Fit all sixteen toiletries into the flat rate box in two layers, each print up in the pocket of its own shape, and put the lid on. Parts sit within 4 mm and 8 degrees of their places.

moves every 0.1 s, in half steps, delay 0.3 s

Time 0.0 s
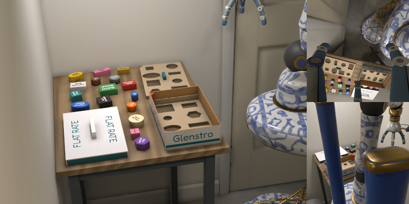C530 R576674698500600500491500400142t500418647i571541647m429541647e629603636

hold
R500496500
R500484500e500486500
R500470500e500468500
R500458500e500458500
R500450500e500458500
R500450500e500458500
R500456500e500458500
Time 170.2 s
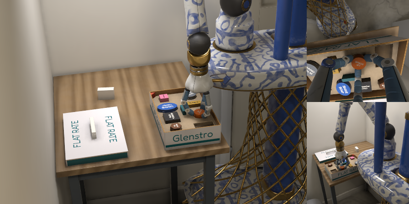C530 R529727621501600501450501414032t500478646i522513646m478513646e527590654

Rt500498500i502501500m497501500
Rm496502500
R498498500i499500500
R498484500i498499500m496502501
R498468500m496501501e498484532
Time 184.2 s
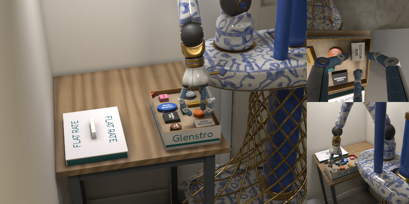C530 R528717607508597478465483408052t500466647i529517646m470517647e521588665

B487529500
B485533500
B484536500
B485536500
B485534500
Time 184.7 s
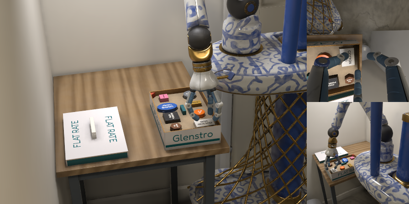C530 R534717597508597478465483408052t500466647i529517646m470517647e528588655

B486531500
B488526500
B491520500
B495513500
hold
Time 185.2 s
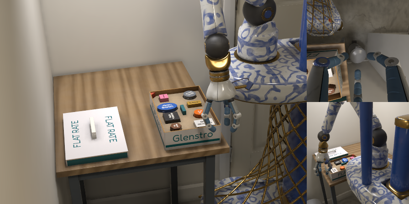C530 R547717579508597478465483408052t500466647i529517646m470517647e541588636

hold
hold
hold
hold
hold
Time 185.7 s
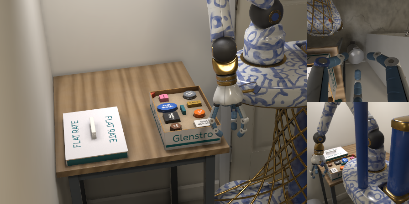C530 R549717575508597478465483408052t500466647i529517646m470517647e542588633

R472500510502504500500t500503500i498499500m502499500
R441500519502510498500t500502500
R410502529504516498500t500505498i494496498m507496498
R388502536508522498500t500503500i498499500m503498500
R380502539508528498500t500503499i497498499m503498499
